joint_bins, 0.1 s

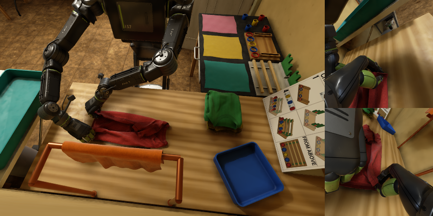R joints 58 33 -61 55 99 -62 -66, 585 -200 26, 2 4 -100, 31 95 5, 0, tips 16 43 122, 20 58 125, 3 56 125, -13 52 122, -28 53 109. L joints 78 -7 -109 70 70 -35 24, 446 -201 26, -1 2 -100, -42 91 2, 0, tips 17 -44 122, 24 -57 126, 4 -58 125, -12 -51 122, -28 -53 110. Torso joints 444. Base. Camera 862 196 812, -51 -5 -86, -9 100 0

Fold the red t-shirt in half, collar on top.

128 131 132 123 133 123 119 0 128 128 128 128 128 128 128 128 128 128 128 128 128 128 128 121 118 139 113 129 118 116 0 128 128 128 128 128 128 128 128 128 128 128 128 128 128 128 128 128 128 128
